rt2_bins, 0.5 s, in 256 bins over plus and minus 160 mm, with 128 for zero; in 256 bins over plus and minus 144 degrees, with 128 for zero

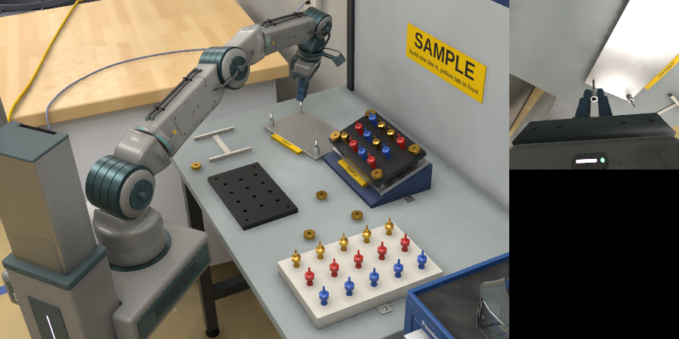R 756 -88 872, -3 21 -98, -99 -11 1, 12. Base. Camera -816 -844 1782, 72 43 -55, 47 -88 -7

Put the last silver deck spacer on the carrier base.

0 128 128 95 128 128 128 255 128 128 128
